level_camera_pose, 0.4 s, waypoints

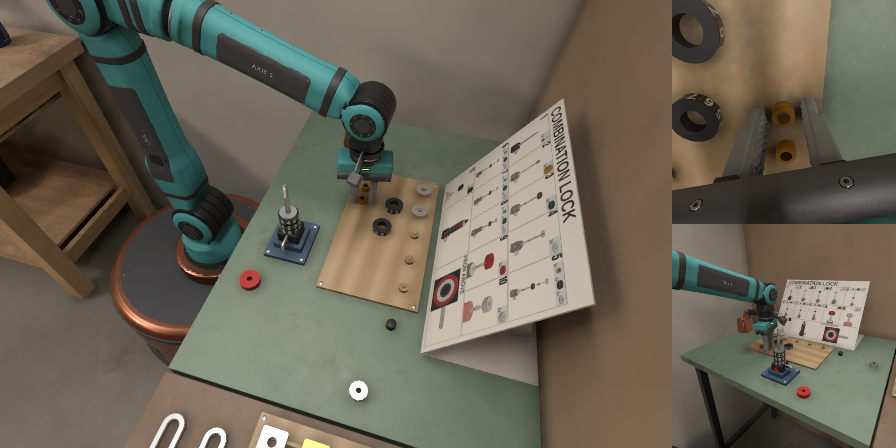R 59 632 593, 0 100 0, -100 0 7, 29. Camera 655, 0 78 63, 100 0 0
R515658398500600500400500507029

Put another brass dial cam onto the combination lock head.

R515658398500600500400500508011
